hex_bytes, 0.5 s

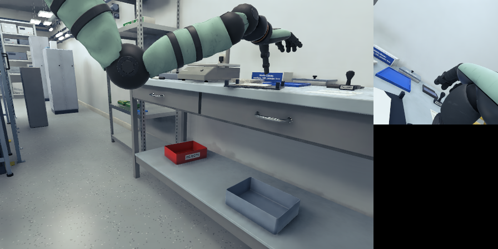R 302 -43 739, 47 77 44, 64 -64 43, 96, tips 15 -12 123, 26 105 124, 5 106 125, -16 106 122, -40 102 103. Base. Camera 715, 1 25 97, 100 -2 0

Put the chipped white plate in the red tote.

B027897A488E95053D000800800800800800800800800800800800800800800800800800800
